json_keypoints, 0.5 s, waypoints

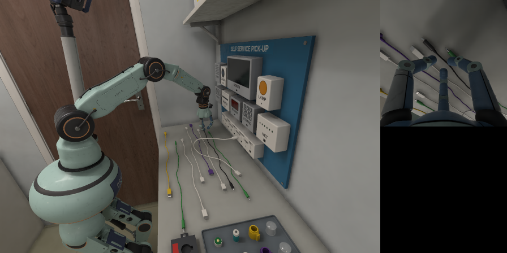R 553 340 46, 5 12 -99, 26 -96 -11, 24, tips 0 -25 147, 15 9 147, -15 9 146. Base. Camera 319 -678 539, 12 90 -42, 98 -17 -9
{"arm": {"points": [547.2, 325.6, 165.0, 546.9, 361.1, 48.3, 558.4, 319.3, 43.7], "thumb": [0.0, -24.6, 146.6], "index": [15.2, 8.8, 146.6], "middle": [-15.0, 8.6, 146.4]}, "base": [0.0, 0.0, 0.000]}

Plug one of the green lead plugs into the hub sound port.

{"arm": {"points": [574.7, 310.5, 147.0, 574.1, 353.0, 32.8, 574.8, 310.7, 25.1], "thumb": [0.0, -24.3, 146.3], "index": [15.3, 8.7, 146.1], "middle": [-14.7, 8.7, 146.3]}, "base": [0.2, 0.0, 0.000]}
